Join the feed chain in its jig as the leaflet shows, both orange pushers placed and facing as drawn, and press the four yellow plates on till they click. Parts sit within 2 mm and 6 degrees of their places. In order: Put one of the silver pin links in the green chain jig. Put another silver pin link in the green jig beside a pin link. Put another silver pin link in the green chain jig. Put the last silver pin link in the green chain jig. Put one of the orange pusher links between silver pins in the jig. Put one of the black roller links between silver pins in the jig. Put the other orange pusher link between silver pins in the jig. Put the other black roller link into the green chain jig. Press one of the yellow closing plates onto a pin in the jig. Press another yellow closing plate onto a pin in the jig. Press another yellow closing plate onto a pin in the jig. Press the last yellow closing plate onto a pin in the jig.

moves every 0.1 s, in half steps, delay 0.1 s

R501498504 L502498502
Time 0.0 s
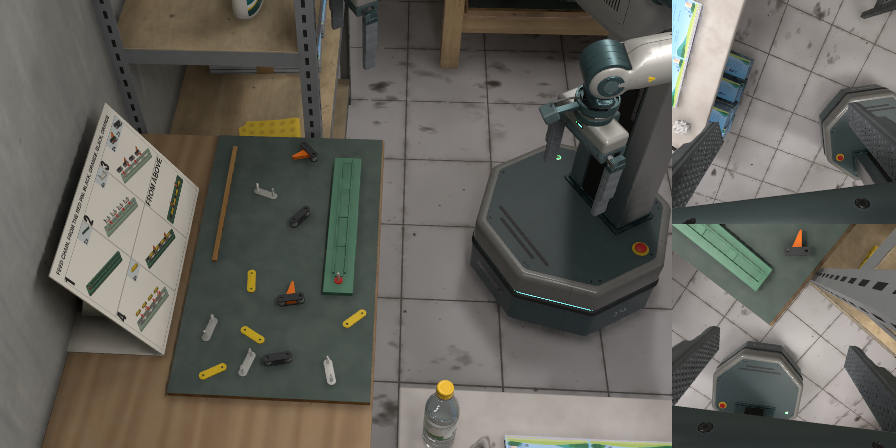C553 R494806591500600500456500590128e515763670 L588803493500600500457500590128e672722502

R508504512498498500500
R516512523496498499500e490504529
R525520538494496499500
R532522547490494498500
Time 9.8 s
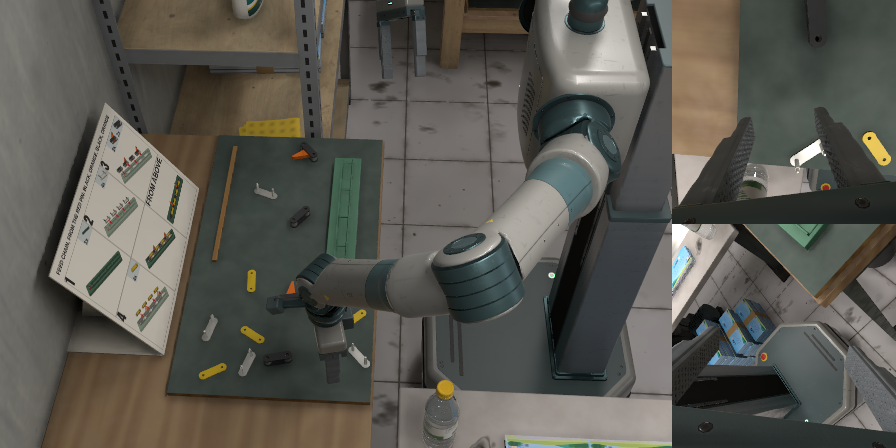C553 R522847611503573432452561563128e584792714 L478865442500600500484500599062e531743405

L517498507500486500500
L522496512500476500500
L531494518500466500500
L541492522500460500500
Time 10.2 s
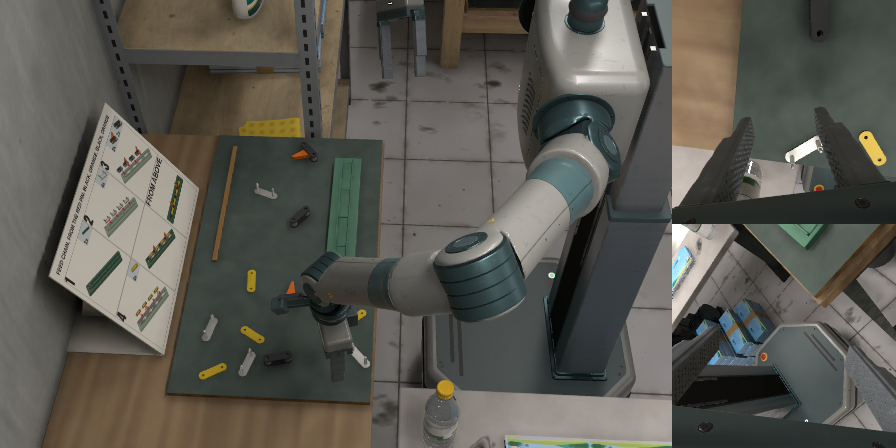C553 R522847611503573432452561563128e584792714 L480865443500600500477500597062e531742405

L546492523500456500500
L546496525500454500500
L542502524500458500500
L537512521500464500500
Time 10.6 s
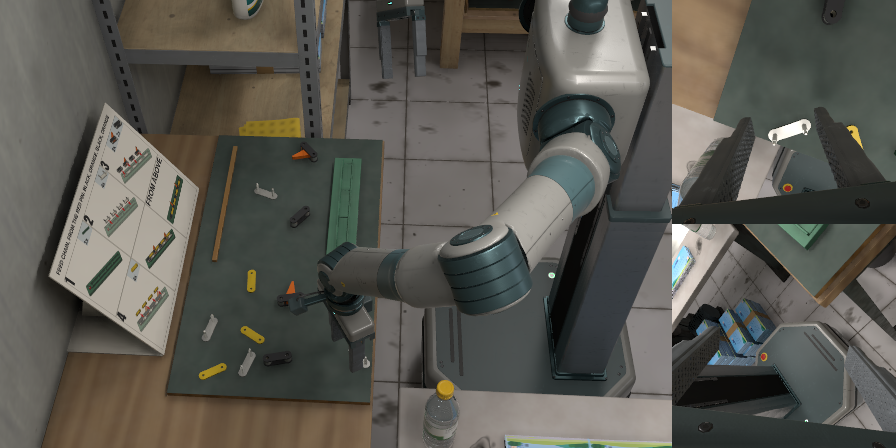C553 R522847611503573432452561563128e583792714 L488864448500600500450500587062e532738406

L526526515500478500500
L515538509
L506540503
L502532502
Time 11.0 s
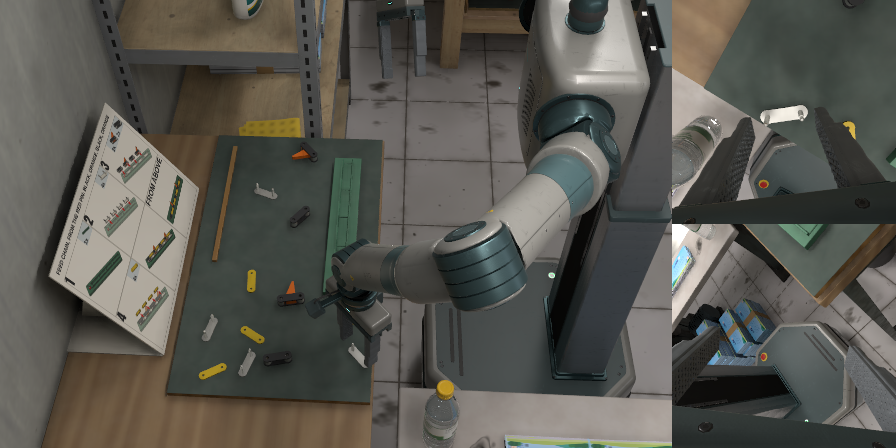C553 R522847611503573432452561563128e583792714 L491868451500600499440500580062e530739407

L502522502502500500500
L504514501
hold
hold
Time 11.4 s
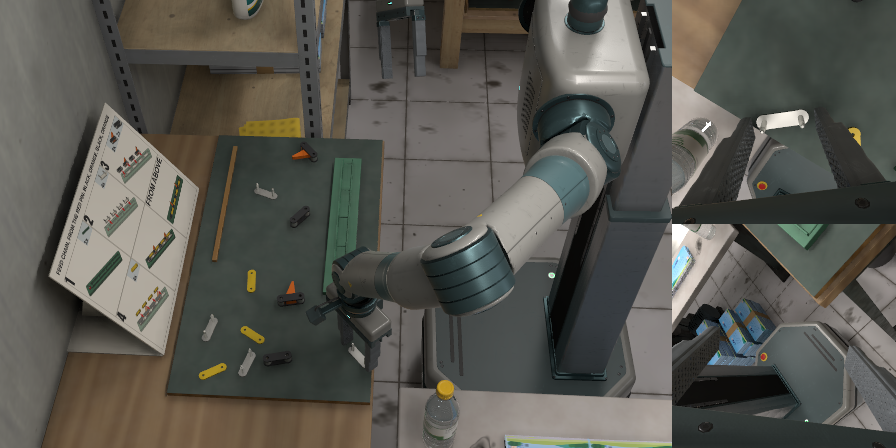C553 R522847611503573432452561563128e583792714 L492873451500600500440500580062e527742407

hold
L502498500500500500492
hold
hold
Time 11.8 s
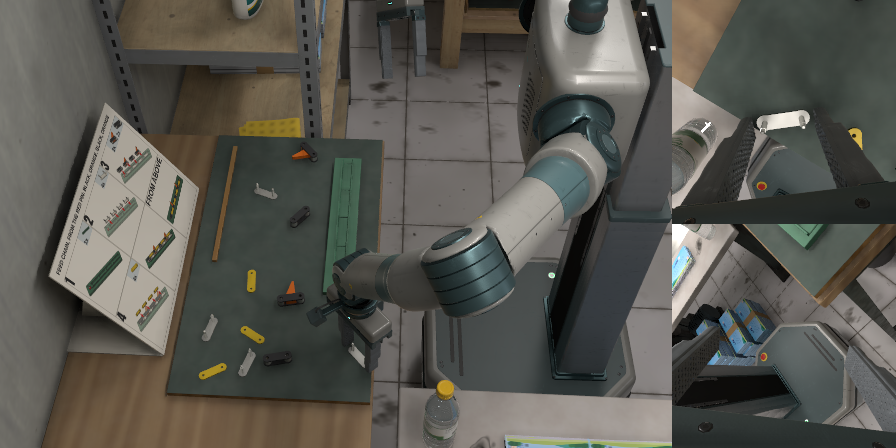C553 R522847611503573432452561563128e584792714 L492874451500600500440500580054e527743407

L502498500500500500492
hold
L502498500500500500492
hold
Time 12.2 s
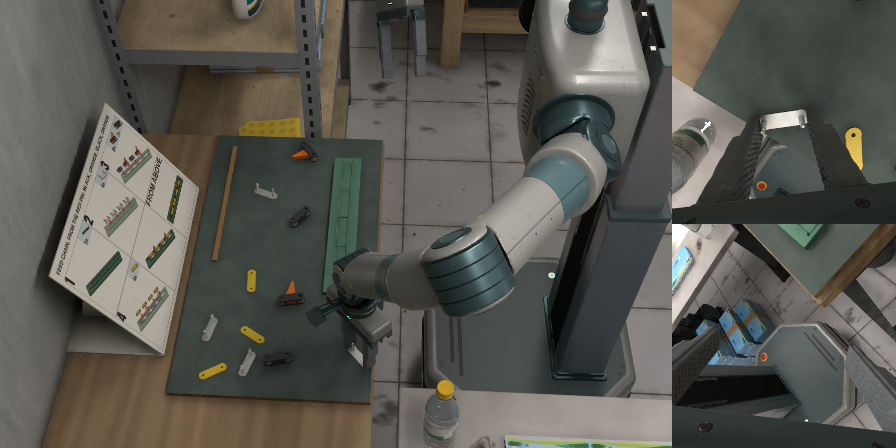C553 R522847611503573432452561563128e584792714 L492873451500600500440500580043e527743407

hold
hold
L502500498500500500492
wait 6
L500494498
L500486498
L502468498
L504452499500502500500
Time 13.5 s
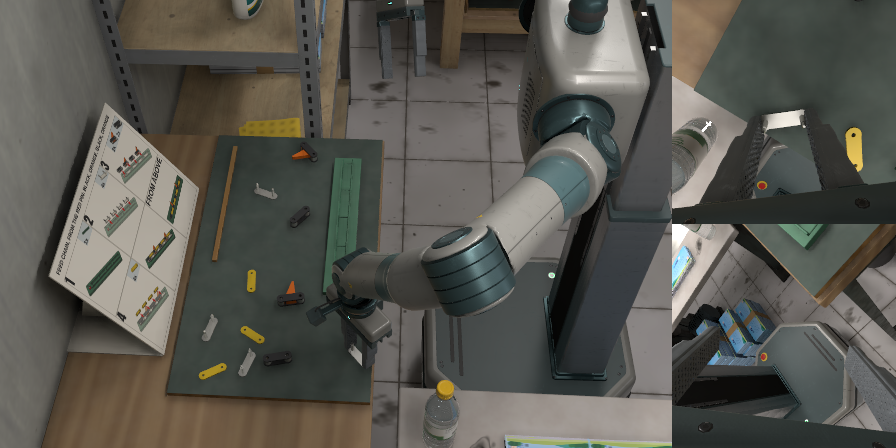C553 R522847611503573432452561563128e583792714 L492873451500600500440500580043e528742407

L503436505500510500500
L501430516500518500500
L498440540500526500500
L494458564500532500500
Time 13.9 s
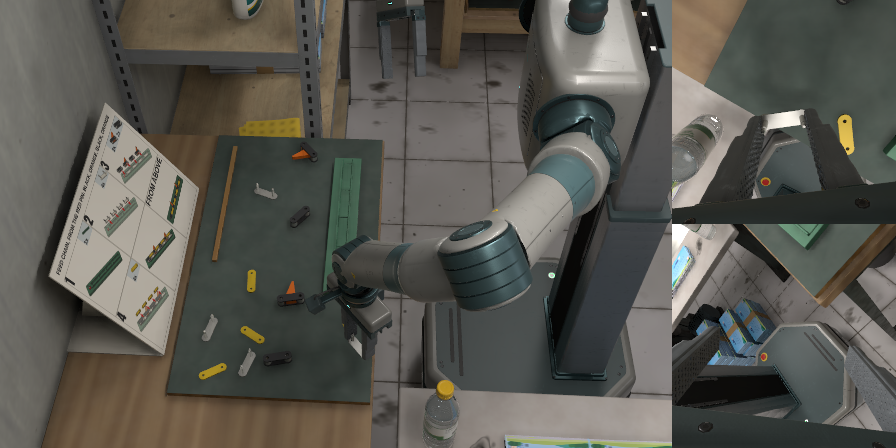C553 R522847611503573432452561563128e584792714 L492863452500600500443500582043e533737406

L492480582500534500500
L489492588500534500500
L489498589500534500500e436508547
L491500590502534500500e439518543
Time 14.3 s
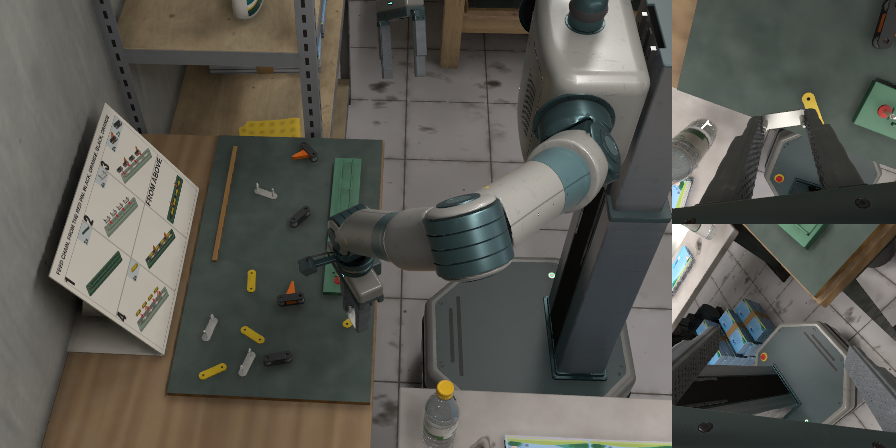C553 R522847611503573432452561563128e583792714 L490858464500600500460500592043e526732414

L491502588502534500500e441524542
L489502588502534500500e441530542
L487500589502534500500e442522548
L487498589502534500500e444516556
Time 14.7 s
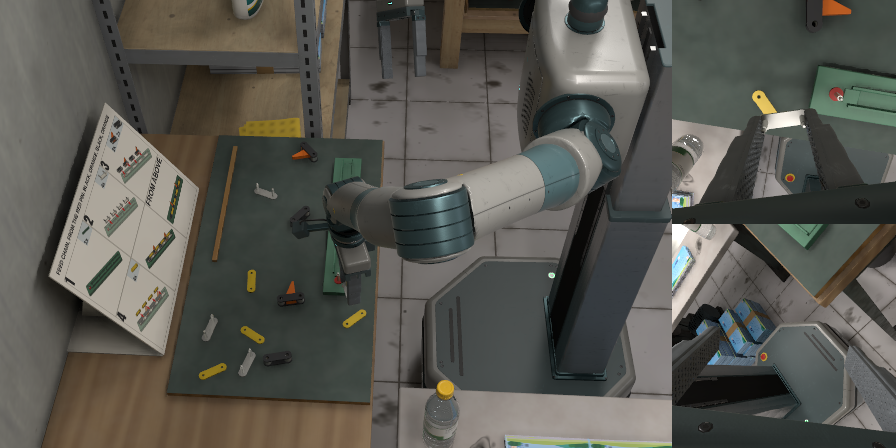C553 R522847611503573432452561563128e583792714 L488859479500600499480501598043e515735422

L489496589502534500500e447518555
L493500590502532500500e447526555
L493508588502526500500e445526561
L493518580502518500500e447538555
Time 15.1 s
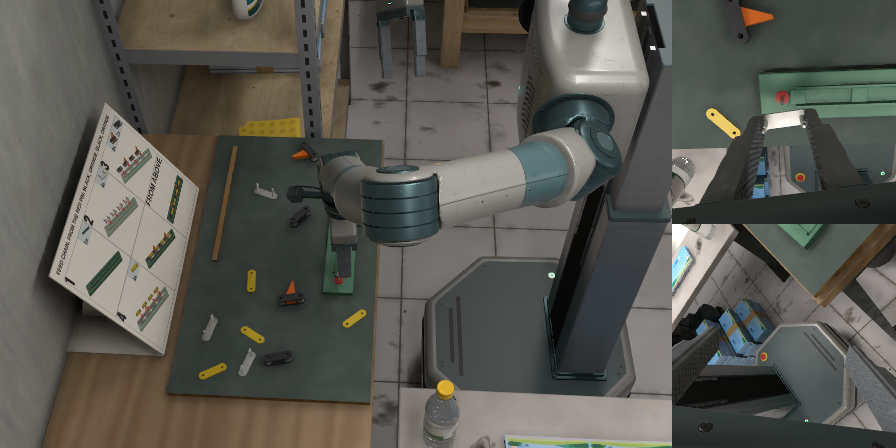C553 R522847611503573432452561563128e584792714 L486859497500600500502500600043e503739435

L495532556502510500500e456550536
L498540532e467558514
L502538511e479548502
L502526500e488532498
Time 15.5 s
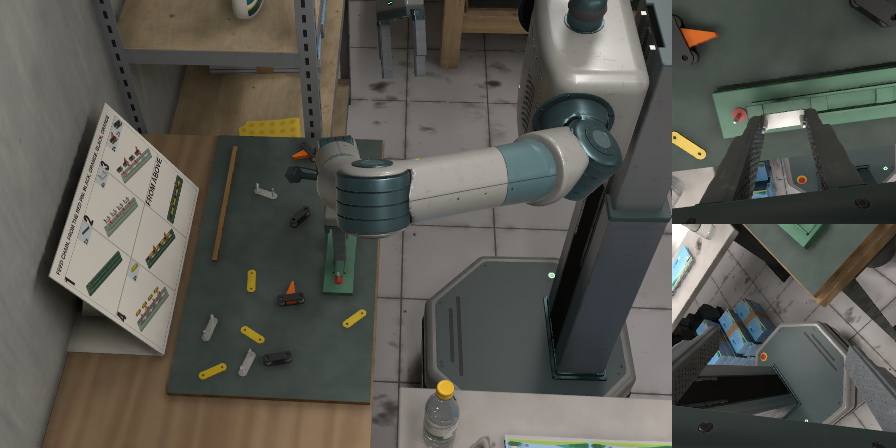C553 R522847612503573432452561563128e584792714 L484864507501600500508500600043e497747440

hold
hold
hold
hold
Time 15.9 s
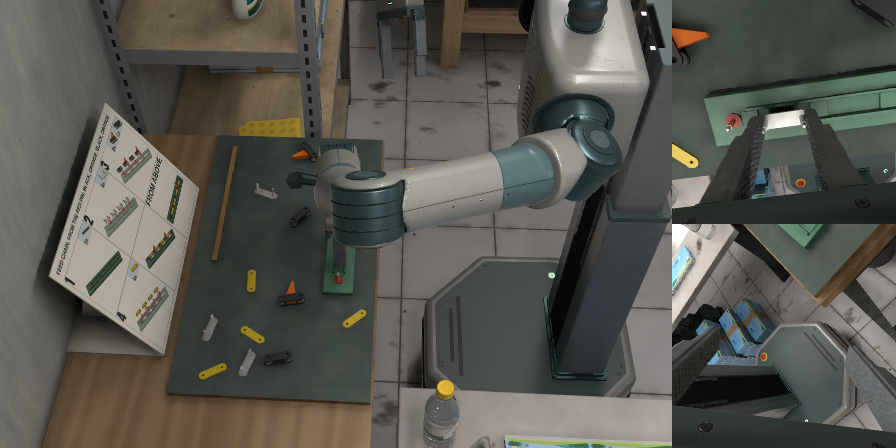C553 R522847611503573432452561563128e584792714 L485867507500600500508500600043e496749439

R500504498e496510499 Le502502500
R500514498e496520499 L501498496e504506499
R502524498e496532499 Le509510496
R502532498e496536499 Le511514494
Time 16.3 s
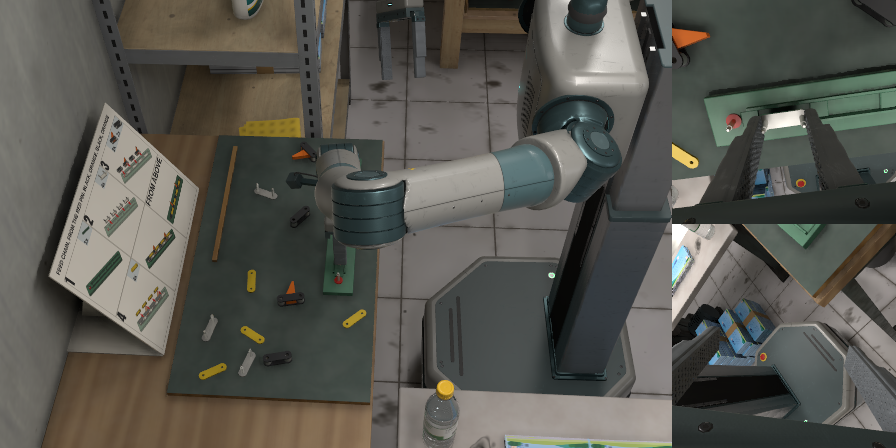C553 R522849611503573432452561563128e584793714 L484867507500600500508500600043e497749439

R502532498e496538499 Le511516496
R502526498e496532499 L502498498e509514498
Le506508499
hold
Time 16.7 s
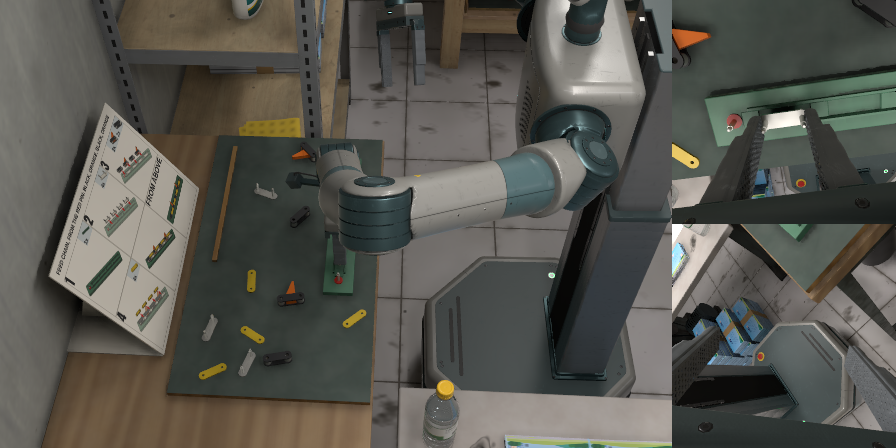C553 R522854611503573432452561563128e584798714 L484867506500600500508500600043e499751438

hold
hold
L502500500
L502502500
L500508500500502500500
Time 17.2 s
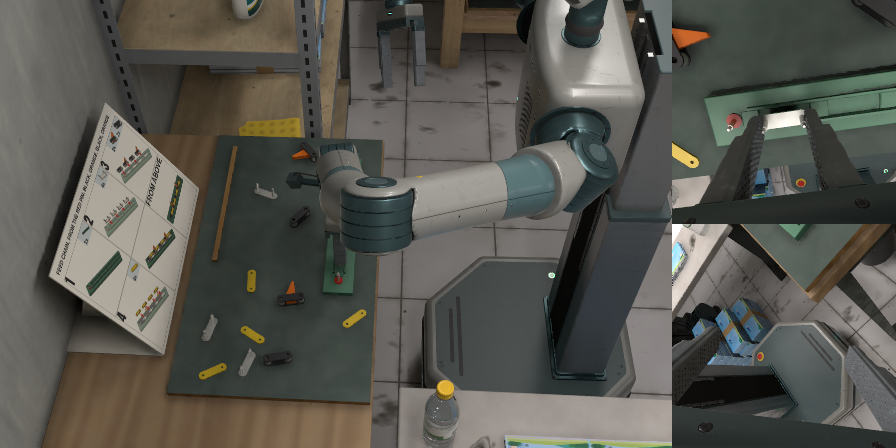C553 R522854611503573432452561563128e584799714 L484867507500600500508500600043e499751438

L498512500
L498516500
L500514500
L502512500
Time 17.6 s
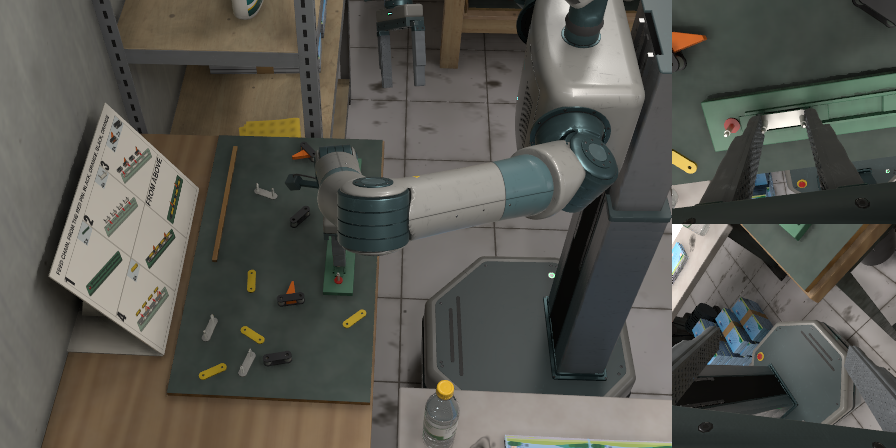C553 R522854611503573432452561563128e584799714 L484869507500600500509500600043e498752439

L502508498
hold
R500500498
hold
hold
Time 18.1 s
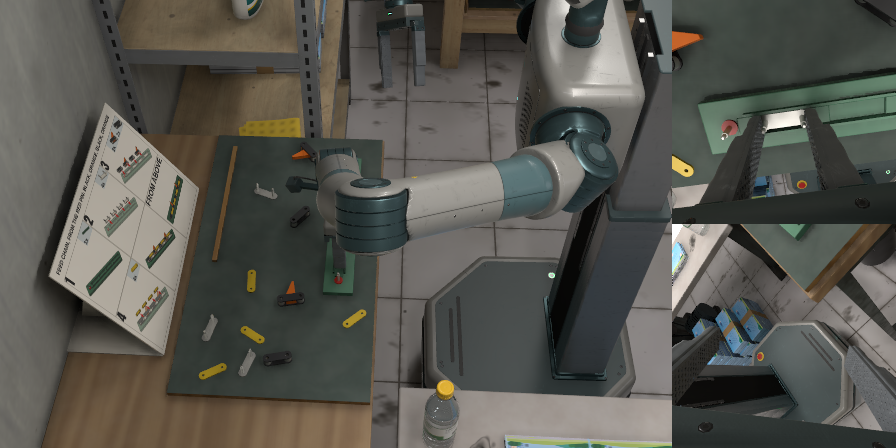C553 R522855612503573432452561563128e584800714 L484870507500600500509500600043e497753439

hold
L500500498500500502517
hold
hold
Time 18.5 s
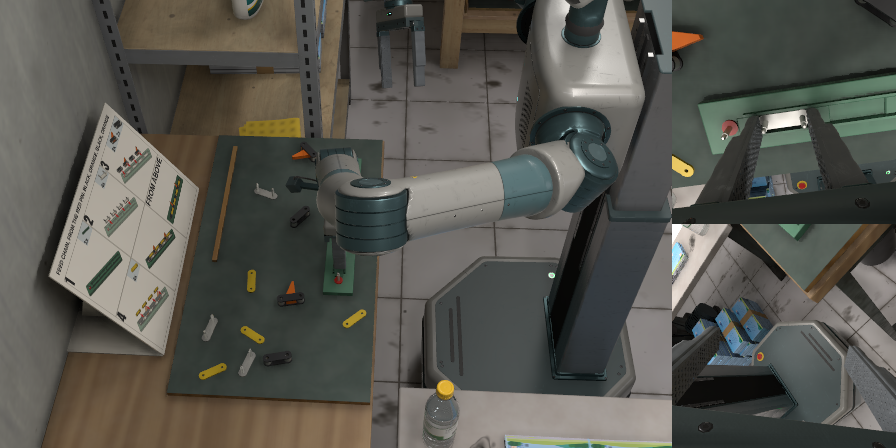C553 R522855612503573432452561563128e584800714 L484870507500600500509500600060e497753439

hold
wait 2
L504490499
L505480497
L505460497
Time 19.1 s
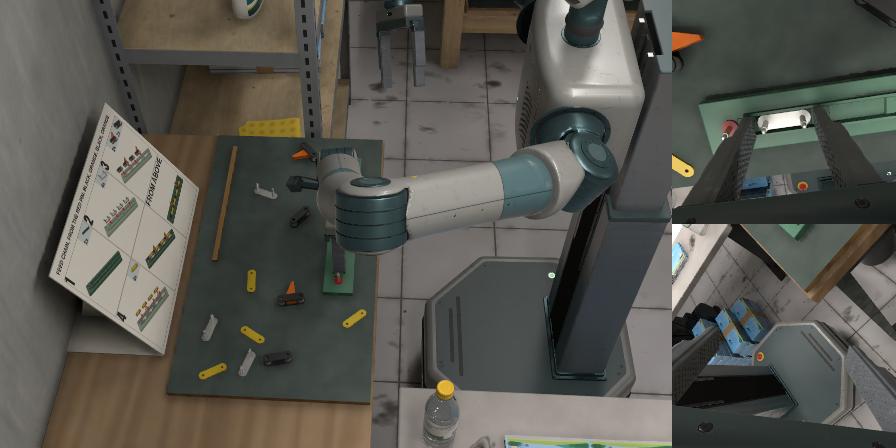C553 R522855611503573432452561563128e584800714 L484870507500600500509500600060e497753439

L505444493e522474482
L503424482
L505412466500502498500
L505414442500504498500
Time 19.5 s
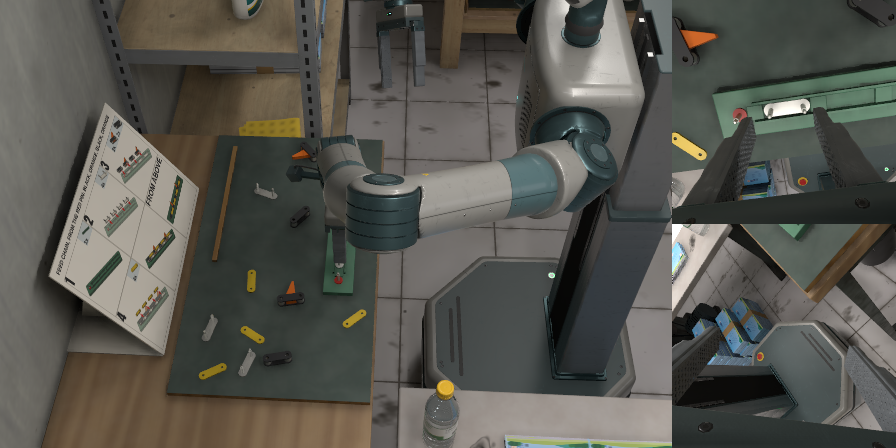C553 R522855612503573432452561563128e584800714 L484860505499600500509500600060e501748436

L507424422500506500500
L508432408500506500500e578494411
L508436404500506500500e583502410
L508438404500506500500e584508414
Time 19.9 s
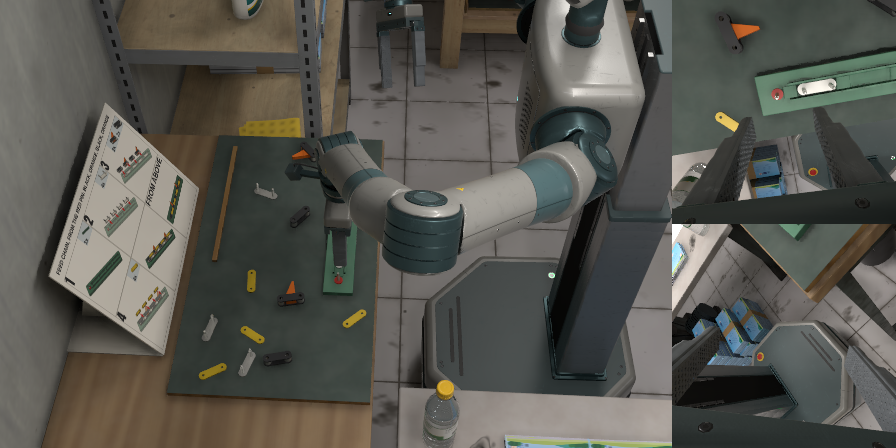C553 R522855611503573432452561563128e584800714 L485847492500600501512499599060e514743423

R502498498 L506440403498508500500e580510426
L504438405498508500500e578514432
L502436407498508500500e575516437
L501434409498506500500e572518445
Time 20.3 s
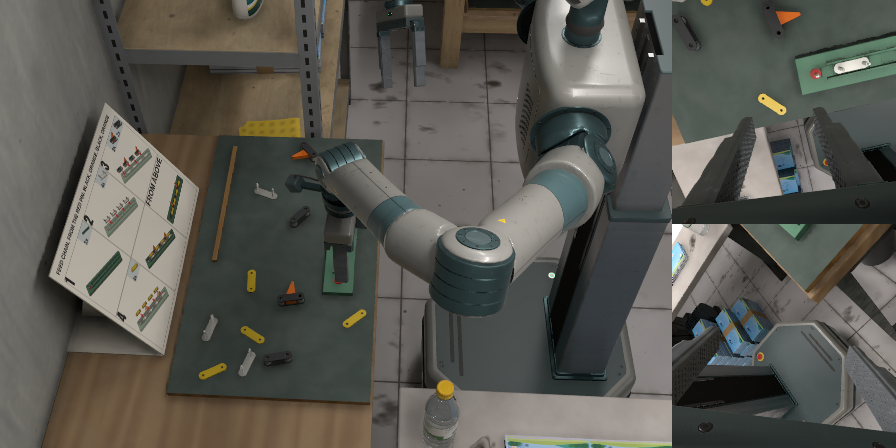C553 R522855611503573432452561563128e584800714 L486836476500600501517499599060e529745408

L503436411498506500500
L505444422498506500500
L507452434498506500500
L506466450
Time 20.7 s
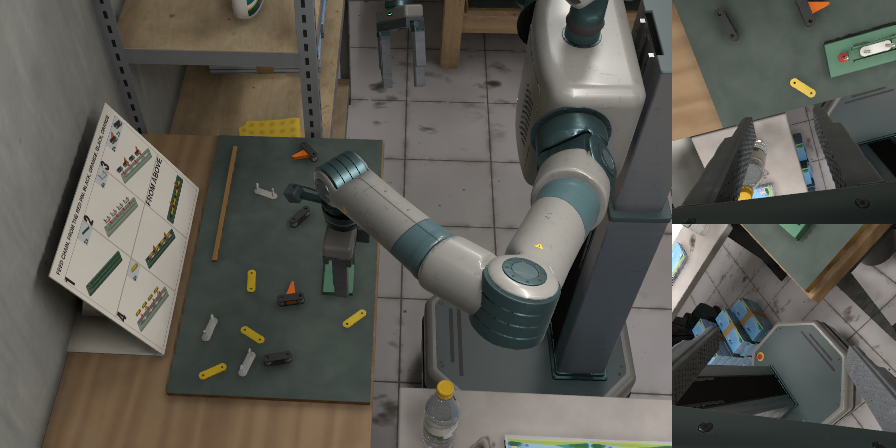C553 R522854611503573432452561563128e584800714 L487825460500600501521499598060e544749397

L503478466
L501490482
hold
hold
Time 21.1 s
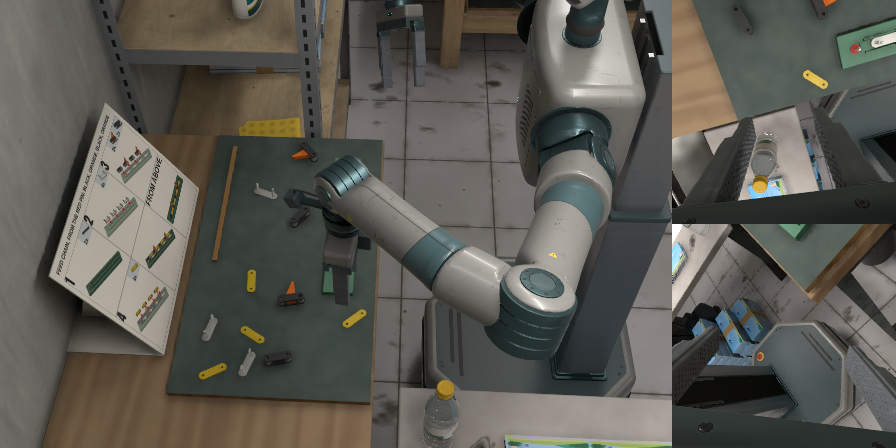C553 R522854611503573432452561563128e583800714 L487822456500600501522500598060e547750396

hold
hold
hold
L502498500
hold
L502496500
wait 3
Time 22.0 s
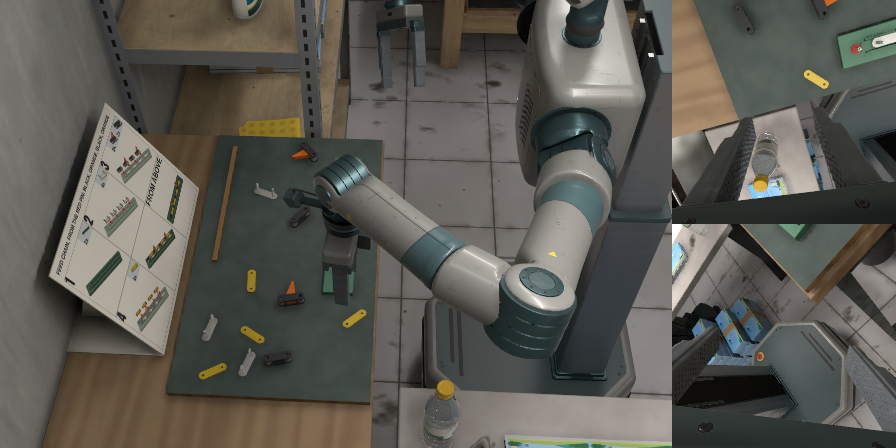C553 R522855611503573432452561563128e583800714 L487822456500600500522500598060e547750396

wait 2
L503498496
L502498492500498500500
L501498486
L501498482500496502500
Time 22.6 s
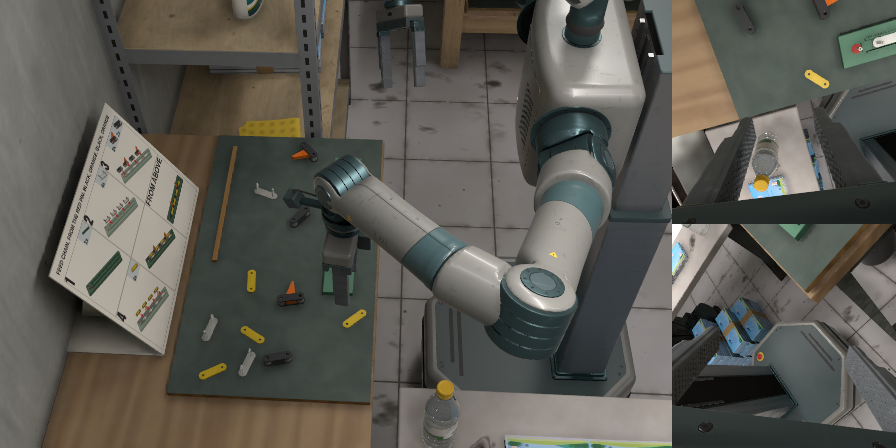C553 R522855611503573432452561563128e584800714 L487822455500600500522500598060e547750396

L500498478502494502500e516504493
L501496474502492502500e520502492
L500496467502492502500e522500492
L501496464502492502500e525504488
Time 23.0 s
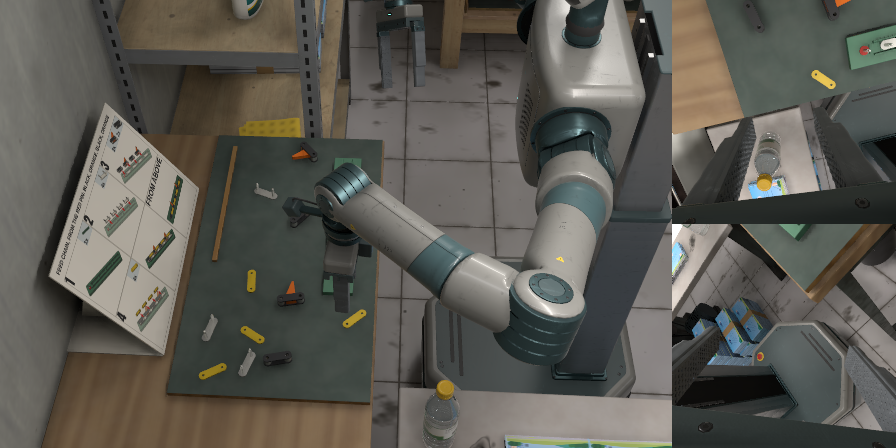C553 R522855611503573432452561563128e584800714 L486822452499600501518499598060e550751394

L501498462502490502500e525510487
L502500458502490502500e527512487
L502502456502490502500e529512485
L505502452504488503500e534516484
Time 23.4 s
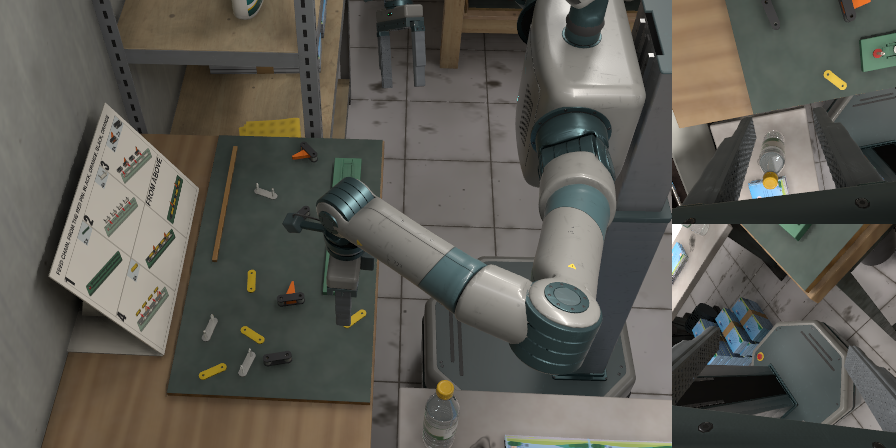C553 R522855611503573432452561563128e584800714 L486822445497600502513498599060e555753392

L506504450504488503500e534518484
L506506448504488503500e536522483
L506510450504488503500e534524484
L506512450506488503500e534528484
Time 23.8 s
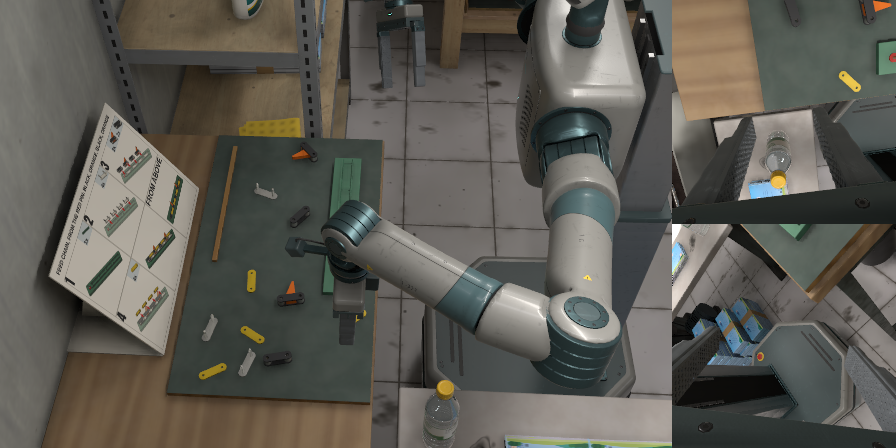C553 R522854611503573432452561563128e583800714 L487823436496600505506496600060e561757389

L506516450508486502500e534532484
L507520452508488502500e532536484
L507526454508488502500e532540484
L506528458508490502500e525542487
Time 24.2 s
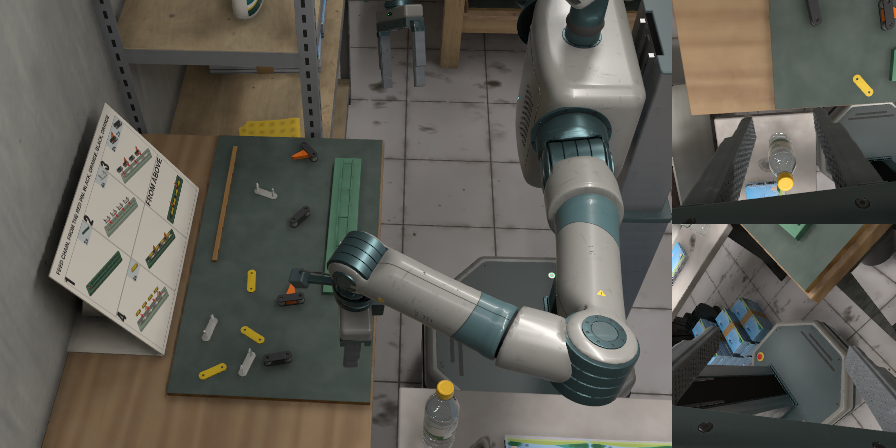C553 R522854611503573432452561563128e583800714 L487826428494599509498491600060e567763385

L503532462510490502500e521548488
L502536468510492500500e516548489
L501540474510492500500e512552490
L500544480510494500500e505552493
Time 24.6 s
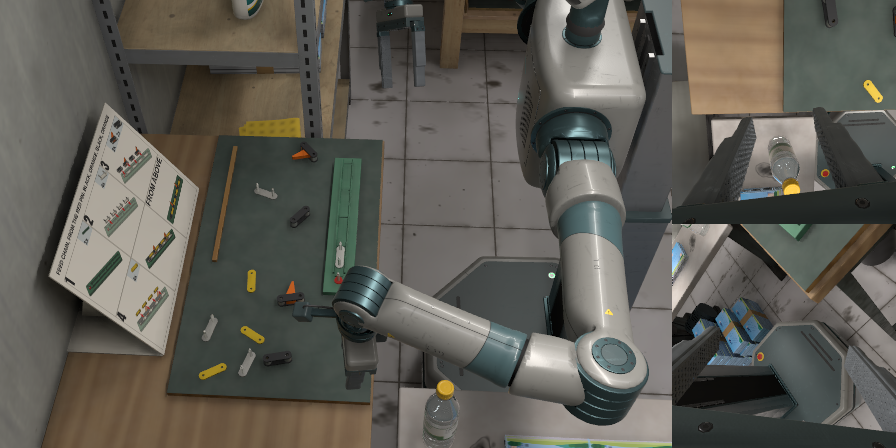C553 R522854611503573432452561563128e583800714 L487833421493598516492484598060e572775382

L497546485510496500500e501556494
L493546493510498500500e497556495
L490548498510500500500e488558498
L485550505510502500500e485564501
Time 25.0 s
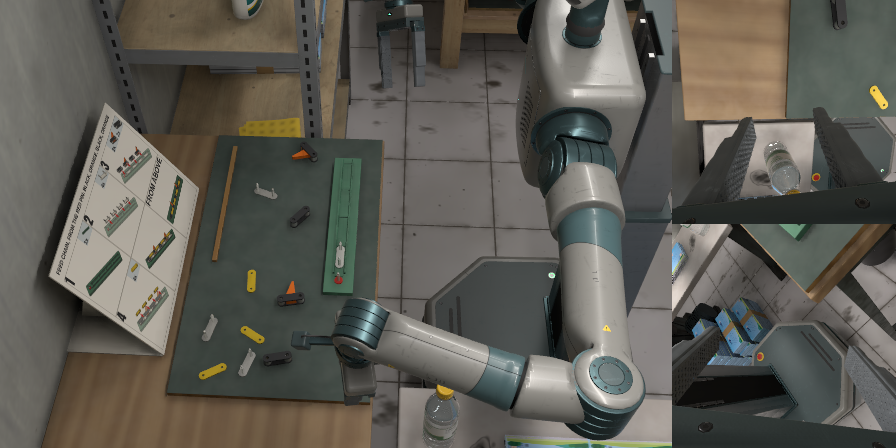C553 R522854611503573432452561563128e583800714 L486840419492597521490478597060e573782381

L481550513510504500500e475566501
L478548520510504500500e469564504
L473546525508506500500e464558507
L470544531508508500500e453552511
